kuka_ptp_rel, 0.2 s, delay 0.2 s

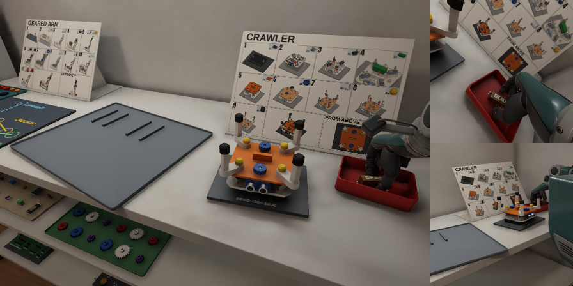R joints 84 41 -76 66 89 -61 -12, 707 -189 24, 0 0 -100, 82 58 0, 24, tips 15 20 124, 15 74 125, 6 43 73, -10 40 64, -21 39 57. Torso joints 555. Camera 171 -230 377, 62 59 -53, 68 -73 -1

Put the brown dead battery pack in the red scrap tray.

PTP_REL {A1 4.62, A2 -0.46, A3 -1.16, A4 -1.05, A5 2.11, A6 -3.03, A7 0.31}
GRIP(24.4)
SET_little({little_x -0.5, little_y 0.0, little_z 1.7})
